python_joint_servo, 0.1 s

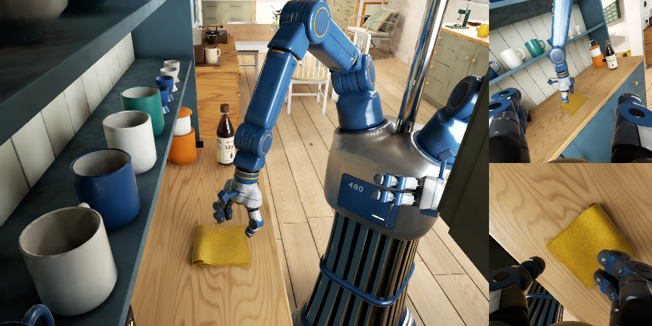R joints -12 51 -20 96 -12 19 100, 567 -178 1006, 26 0 -97, 0 -100 0, 63, tips 0 -43 116, 15 42 117, -15 42 117. L joints 28 35 3 120 67 73 -90, 420 113 1182, 19 -98 -7, -92 -15 -37, 115, tips 0 72 116, 15 -71 117, -15 -71 117. Torso joints 330. Camera 1069 286 1588, -64 -57 -51, -66 75 1
right.servo_j([-0.208, 0.894, -0.349, 1.676, -0.217, 0.340, 1.742])
right.gripper.move(0.063)
right.move_thumb(0.000, -0.043, 0.116)
right.move_index(0.015, 0.042, 0.117)
right.move_middle(-0.015, 0.042, 0.117)
left.servo_j([0.486, 0.611, 0.055, 2.088, 1.170, 1.268, -1.565])
left.gripper.move(0.115)
left.move_thumb(0.000, 0.072, 0.116)
left.move_index(0.015, -0.071, 0.117)
left.move_middle(-0.015, -0.071, 0.117)
torso.move(0.330)

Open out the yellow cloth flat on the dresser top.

right.servo_j([-0.208, 0.894, -0.349, 1.678, -0.217, 0.337, 1.742])
